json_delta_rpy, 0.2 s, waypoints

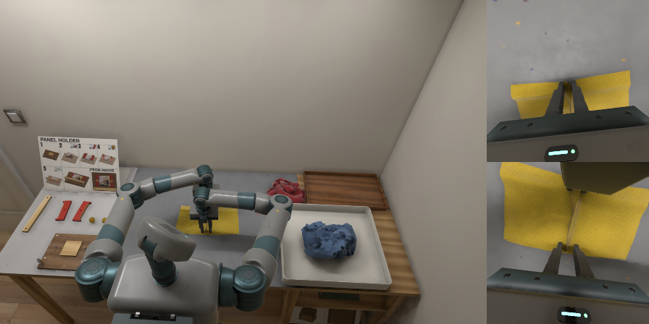R 507 -27 15, 0 0 -100, 6 -100 0, 28. L 644 -18 14, 0 0 -100, 6 -100 0, 19. Base. Camera -354 -232 1349, 71 2 -70, 5 -100 2

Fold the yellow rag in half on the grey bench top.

{"right": {"position": {"x": 0.3, "y": -0.9, "z": -4.3}, "rotation": {"roll": -0.1, "pitch": 0.2, "yaw": 0.0}, "grip": 0.17}, "left": {"position": {"x": -0.1, "y": 0.1, "z": -5.0}, "rotation": {"roll": 0.0, "pitch": 0.1, "yaw": 0.1}, "grip": 0.10}}
